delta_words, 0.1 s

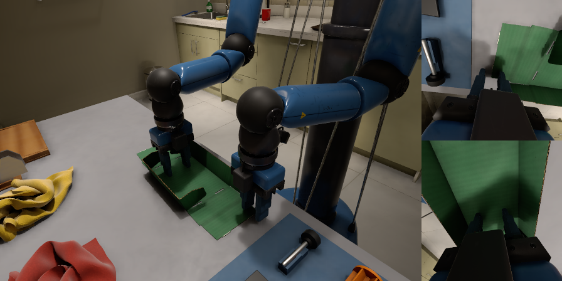R -116 415 540, 0 100 0, -80 0 -61, 46. L 66 407 376, -1 100 0, -59 -1 81, 30. Base. Camera 1229, -3 53 85, 100 6 0

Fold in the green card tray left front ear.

R right 3 down 18 away 3 tipaway 0 open 1 L right 36 down 2 away 30 tipaway 0 B500500500
